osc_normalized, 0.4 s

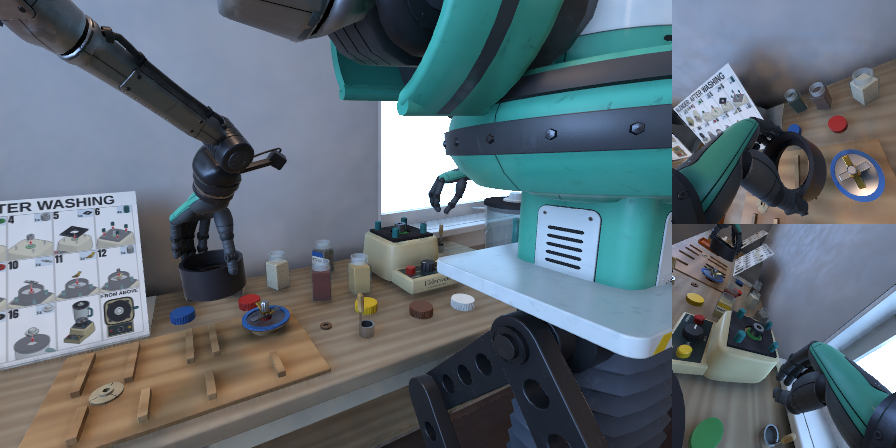R 539 -271 150, 12 24 -96, 42 87 26, 10, tips 15 35 124, 21 59 125, 4 60 125, -12 60 122, -27 62 109. L 369 366 152, 0 0 -100, -89 -45 0, 96, tips 15 12 123, 21 -101 125, 4 -102 125, -12 -98 122, -27 -95 107. Base. Camera -214 372 343, 90 -36 -24, -38 -92 -3

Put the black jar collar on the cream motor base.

[0.000, 0.000, 0.000, 0.000, 0.000, 0.000, 0.80, 0.000, 0.000, 0.000, 0.000, 0.000, 0.000, 0.000, 0.000, 0.000, 0.000, 0.000, 0.000, 0.000, 0.000, 0.000, 0.078, -0.410, 0.122, 0.006, -0.005, -0.156, -0.74, 0.000, 0.000, 0.000, 0.000, 0.000, 0.000, 0.000, 0.000, 0.000, 0.000, 0.000, 0.000, 0.000, 0.000, 0.000, 0.000, 0.000, 0.000]
